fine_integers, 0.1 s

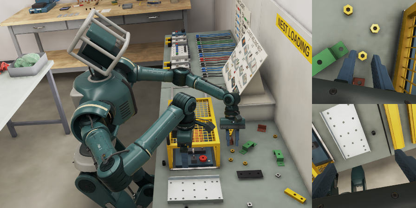R 396 -294 264, -1 1 -100, -6 -100 -1, 104. L 589 19 47, 0 -41 -91, -100 0 0, 28. Base. Camera 457 -1114 986, -15 84 -52, 99 11 -11
39635,-29420,26413,-31323,1016,202,10398,58881,1881,4740,19907,-19872,4238,2774,0,0,0

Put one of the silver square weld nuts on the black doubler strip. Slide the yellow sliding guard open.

38974,-28216,26413,-31174,2514,489,9963,58752,2773,9340,19900,-19858,4237,2774,-25,0,0
